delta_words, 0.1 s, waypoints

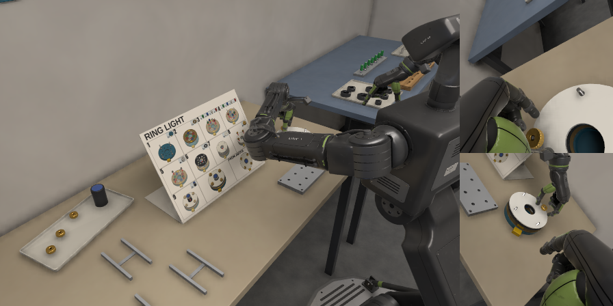R 542 574 1171, -1 100 -1, -98 -1 22, 72, tips 15 -12 123, 15 105 124, 7 44 75, -10 40 67, -21 39 59. L 219 708 1254, 0 100 0, -40 0 -91, 26, tips 15 -19 124, 15 -75 125, 6 -43 74, -10 -41 66, -21 -39 60. Base. Camera 1614, -1 55 83, 100 2 0

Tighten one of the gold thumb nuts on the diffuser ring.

R right 0 tipaway 0 open 1t501500500i500500501m500500500r500500500l500500500 L ccw 10 open 1t500501500i500500499m500500500r500500500l500500500 B500500500
